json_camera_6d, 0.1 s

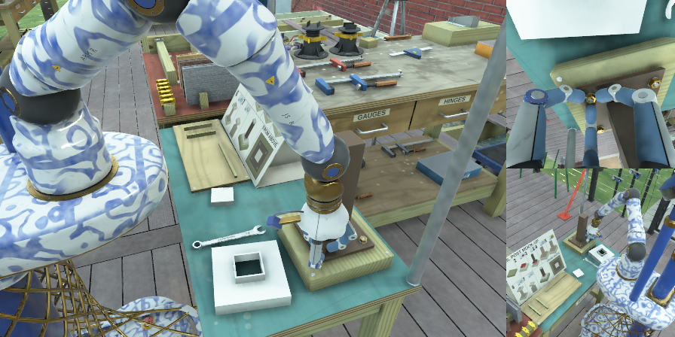R 140 168 691, 12 74 67, 40 -65 64, 20, tips 0 -18 133, 16 8 133, -15 9 133. Base. Camera 1349, -2 -82 -57
{"arm": {"position": [0.140, 0.168, 0.691], "rotation": [-0.907, -0.190, 0.375, 0.403, -0.650, 0.645], "gripper": 0.020, "thumb": [0.000, -0.018, 0.133], "index": [0.016, 0.008, 0.133], "middle": [-0.015, 0.009, 0.133]}, "base": [0.000, 0.000, 0.000]}

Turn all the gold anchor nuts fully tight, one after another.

{"arm": {"position": [0.140, 0.165, 0.689], "rotation": [-0.907, -0.190, 0.375, 0.402, -0.650, 0.645], "gripper": 0.021, "thumb": [0.000, -0.019, 0.133], "index": [0.016, 0.009, 0.132], "middle": [-0.015, 0.009, 0.133]}, "base": [0.000, 0.000, 0.000]}
